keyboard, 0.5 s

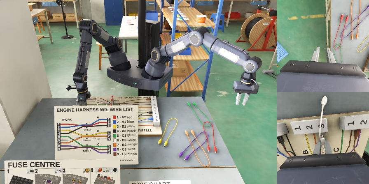R -360 826 1156, 0 100 0, -1 0 100, 12. L 552 645 939, 0 100 0, -99 0 14, 23. Base. Camera 878, 0 52 85, 100 0 0

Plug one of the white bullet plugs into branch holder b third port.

R> r26 s1 x11
